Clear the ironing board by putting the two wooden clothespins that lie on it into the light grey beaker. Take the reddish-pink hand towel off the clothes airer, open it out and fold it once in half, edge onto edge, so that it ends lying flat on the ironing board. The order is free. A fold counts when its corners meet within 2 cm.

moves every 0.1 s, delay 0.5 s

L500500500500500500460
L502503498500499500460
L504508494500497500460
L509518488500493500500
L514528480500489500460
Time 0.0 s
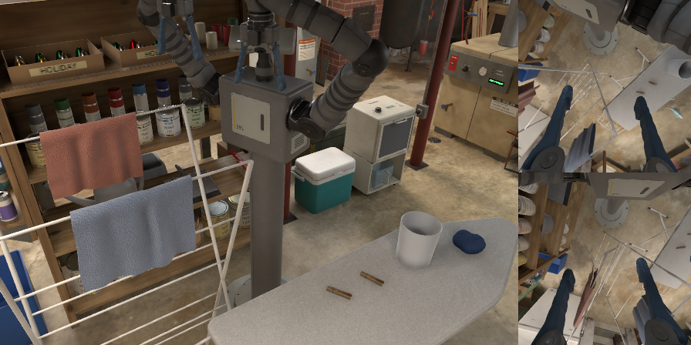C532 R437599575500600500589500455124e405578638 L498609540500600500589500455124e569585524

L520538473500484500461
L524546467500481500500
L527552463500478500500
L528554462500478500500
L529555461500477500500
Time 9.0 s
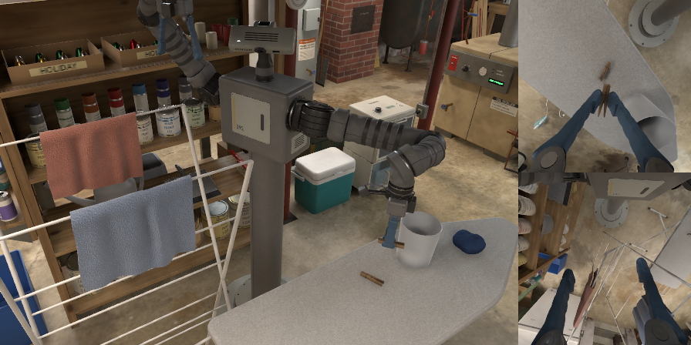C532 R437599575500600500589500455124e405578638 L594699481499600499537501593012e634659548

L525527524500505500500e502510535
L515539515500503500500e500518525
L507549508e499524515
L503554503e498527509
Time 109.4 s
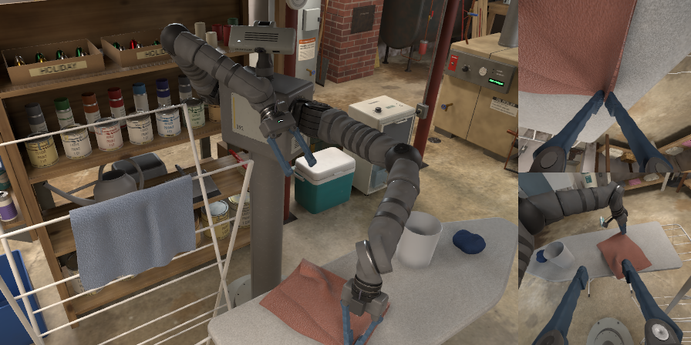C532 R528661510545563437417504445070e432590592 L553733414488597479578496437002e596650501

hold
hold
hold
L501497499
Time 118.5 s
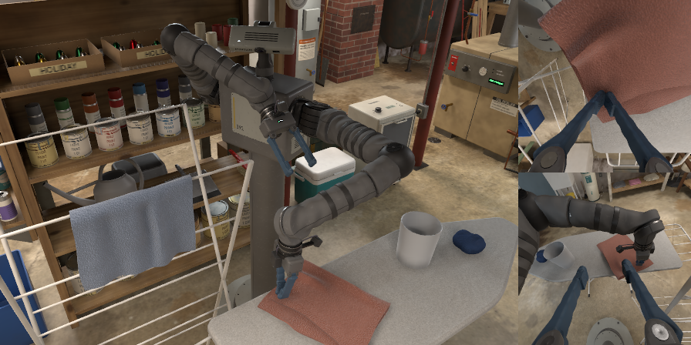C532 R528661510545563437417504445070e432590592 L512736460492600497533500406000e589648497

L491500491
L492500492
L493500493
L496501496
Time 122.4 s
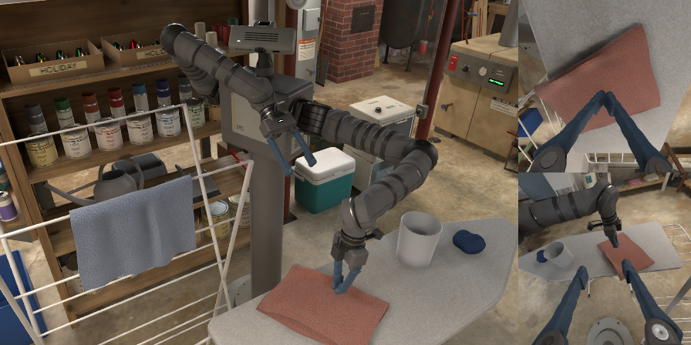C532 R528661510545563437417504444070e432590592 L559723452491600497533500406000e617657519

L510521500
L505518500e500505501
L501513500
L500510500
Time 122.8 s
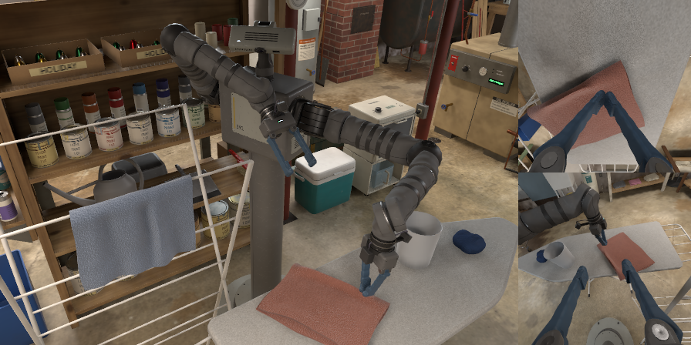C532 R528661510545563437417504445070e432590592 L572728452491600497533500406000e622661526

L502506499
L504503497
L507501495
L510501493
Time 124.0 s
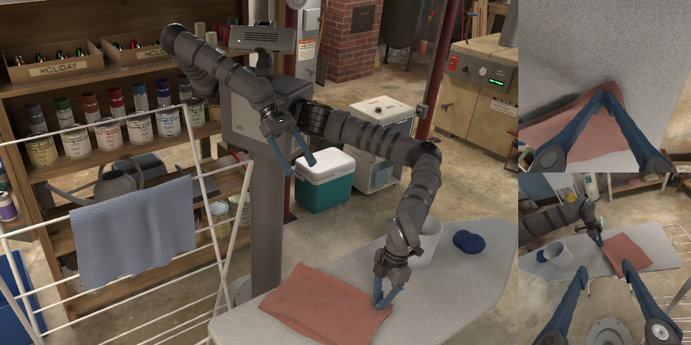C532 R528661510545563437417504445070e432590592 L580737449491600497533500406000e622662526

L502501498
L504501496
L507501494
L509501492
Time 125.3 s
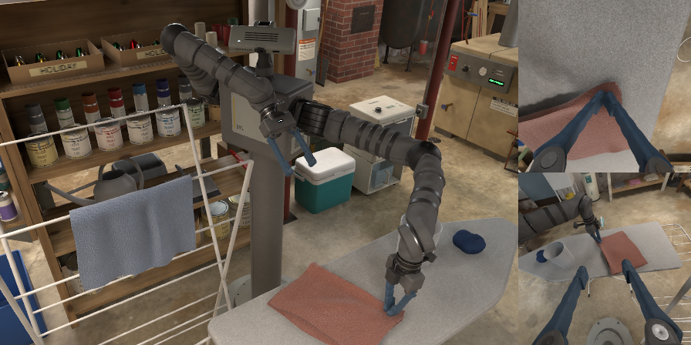C532 R528661510545563437417504445070e432590592 L586737444491600497533500406000e620660523

hold
L501497500
L500492500
L497483500
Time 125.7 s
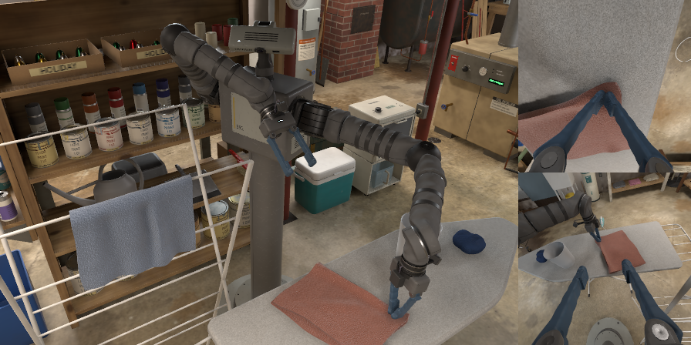C532 R528661510545563437417504445070e432590592 L588737442491600497533500406000e620660522

L492477500
L481475500
L468478500
L453484500
R500500500 L442490500
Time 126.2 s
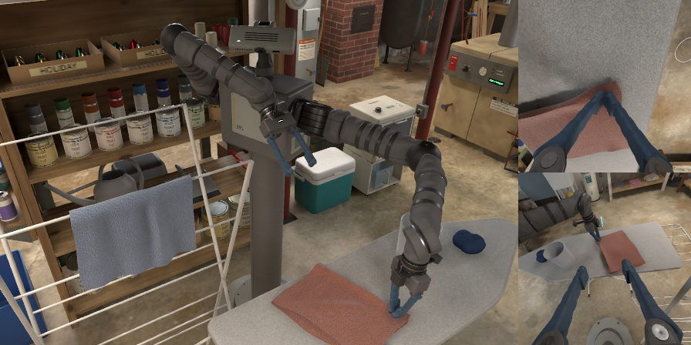C532 R528661510545563437417504445070e432590592 L588734442492600497533500406000e620660523

L436493500
L433495500
L435498500
L438502501e473484475
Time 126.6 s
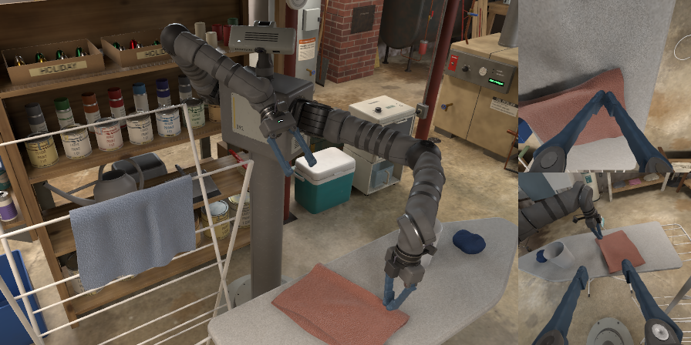C532 R528661510545563437417504445070e432590592 L579727442492600497533500406000e618658521

L445509501
L452514500
L464520500
L474522500
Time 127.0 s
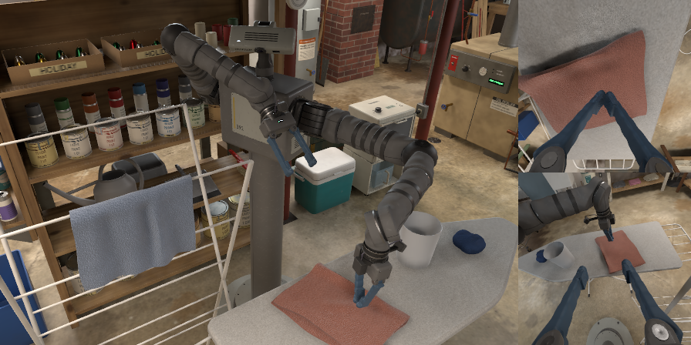C532 R528661510545563437417503445070e432590592 L558725442492600497533500406000e611654512

L484521500
L492518500
L497514500
L499509499
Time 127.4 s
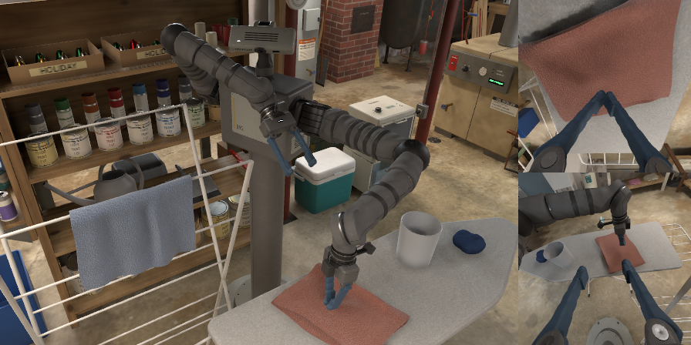C532 R528661510545563437417503445070e432590592 L541729442492600497533500406000e601649505

L498505498
L497502497
L495501495
L494501493
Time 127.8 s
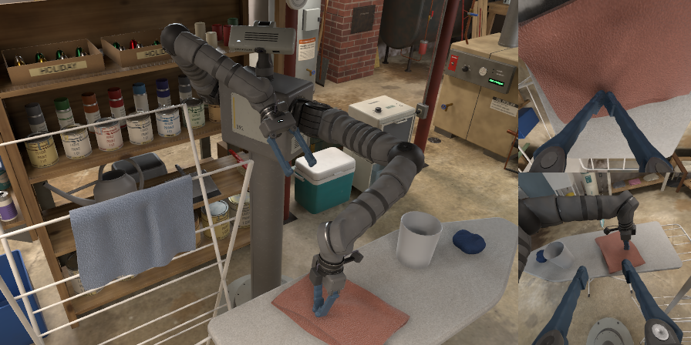C532 R528661510545563437417503445070e432590592 L536736442492600497533500406000e598650502

L492501492
L492501491
L493500493
L495500494
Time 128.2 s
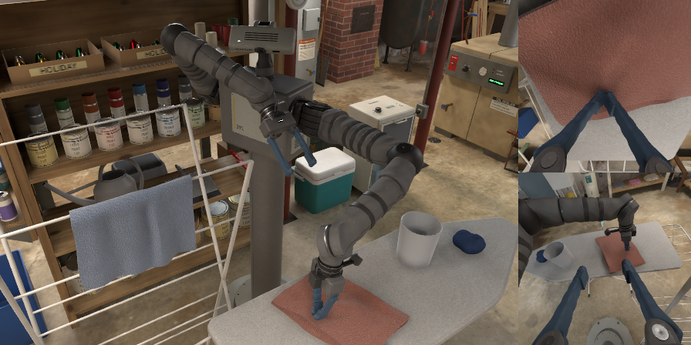C532 R528661510545563437417503445070e432590592 L535736441492600497533500406000e597650502

L497501496
hold
L499501499
hold
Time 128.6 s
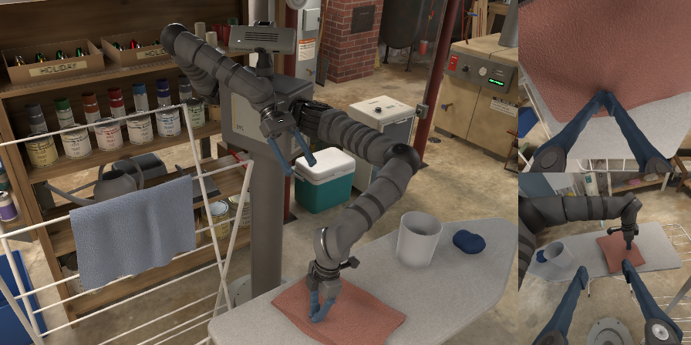C532 R528661510545563437417503445070e432590592 L533736439492600497533500406000e594650500

hold
L500497499
L500491500500500500540
L502482501500500500540
L505474503500500500540
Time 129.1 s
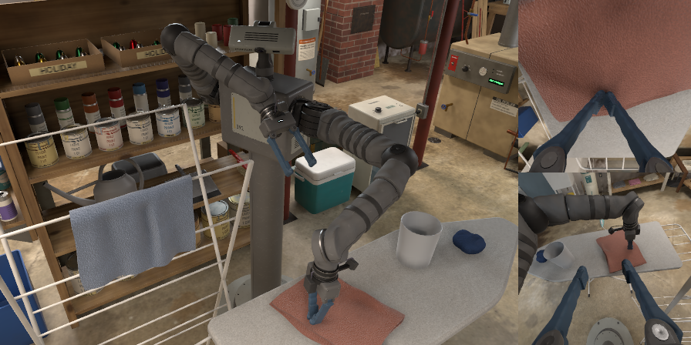C532 R528661510545563437417503445070e432590592 L532736438492600497533500406000e593650499

L512466507500500500540
L521461513500500500540
L534458521500500500540
L544457527501500500532
L551457531501500500500
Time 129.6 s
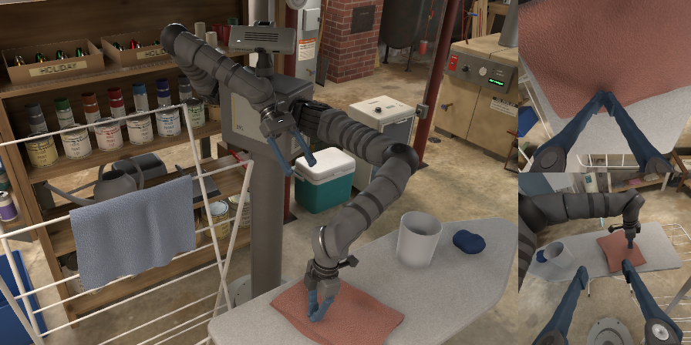C532 R528661510545563437417504445070e432590592 L533732438492600497533500406008e594649500

L554457533
L556457535
L557457535e529528535
L557457535
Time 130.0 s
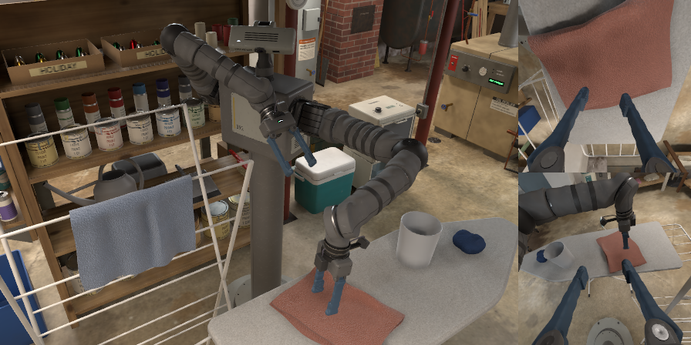C532 R528661510545563437417504444070e432590592 L543718444491600496533499406080e605649508

L557457535
L557457536e522500534
L557457535e523485537
L552460532e522474537
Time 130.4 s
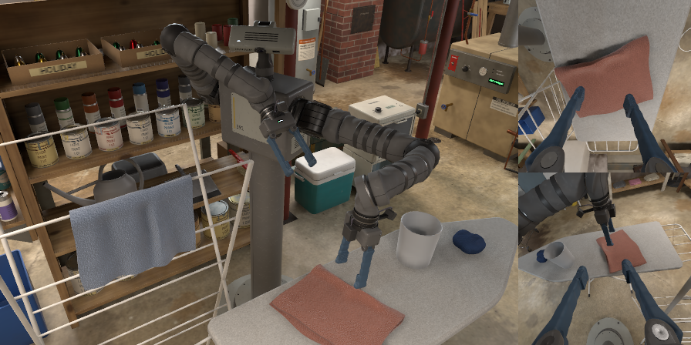C532 R528661510545563437417504444070e432590592 L561703455491600496533499406080e618658521

L545464528e518470534
L535472521e513472528
L524480515e509477521
L514489508
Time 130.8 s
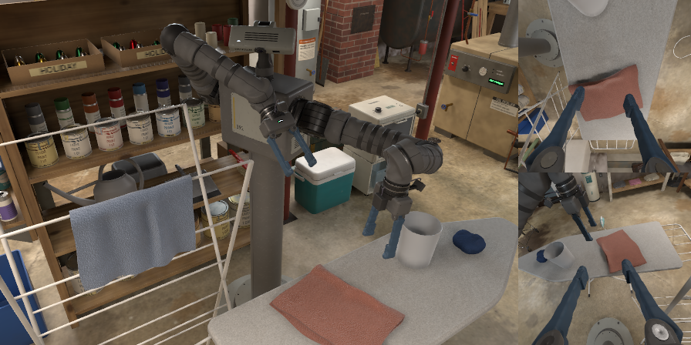C532 R528661510545563437417504444070e432590592 L580689467490599496533500406080e626661533

hold
hold
hold
hold
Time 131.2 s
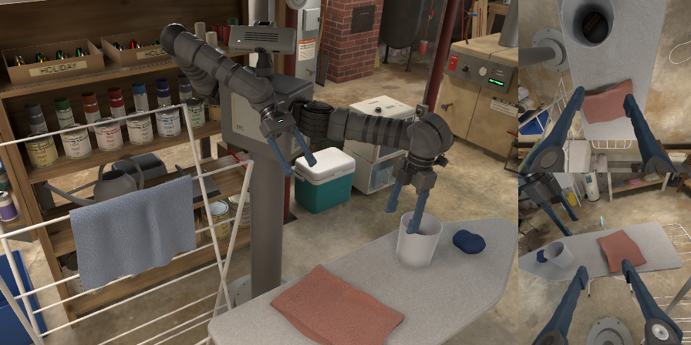C532 R528661510545563437417504444070e432590592 L594678475491600497533500406080e632653543

hold
hold
hold
hold
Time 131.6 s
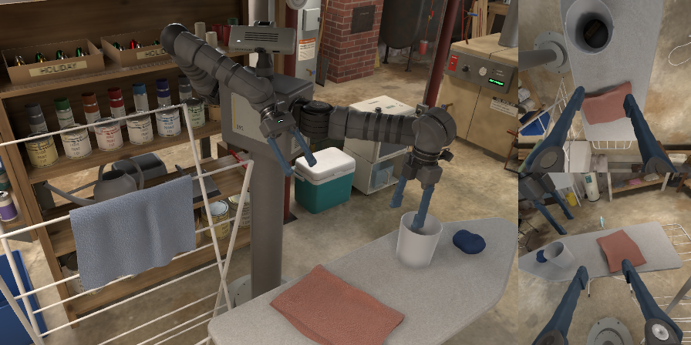C532 R528661510545563437417504445070e432590592 L595678475491600497533500406080e632651545

hold
hold
hold
hold
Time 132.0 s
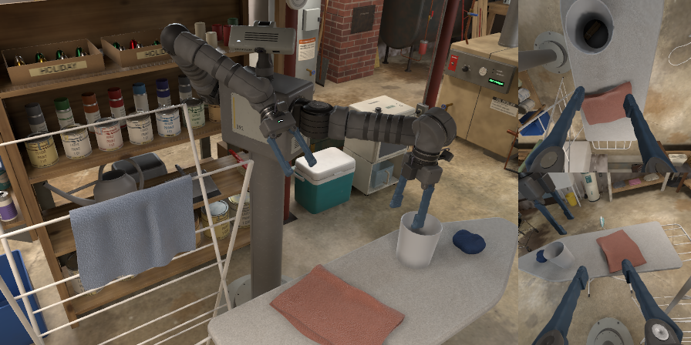C532 R528661510545563437417504445070e432590592 L595678475491600497533500406080e632651545

hold
hold
hold
hold
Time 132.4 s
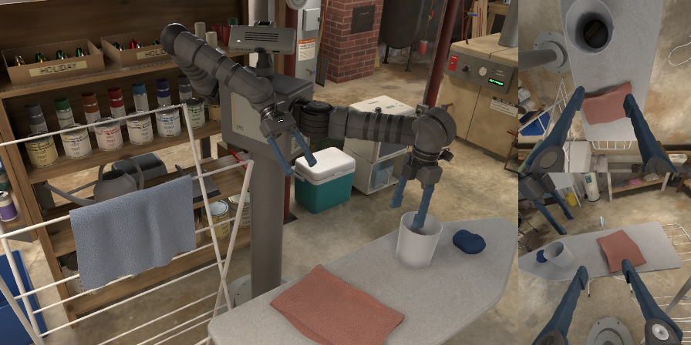C532 R528661510545563437417504445070e432590592 L595678475491600497533500406080e632651545

done
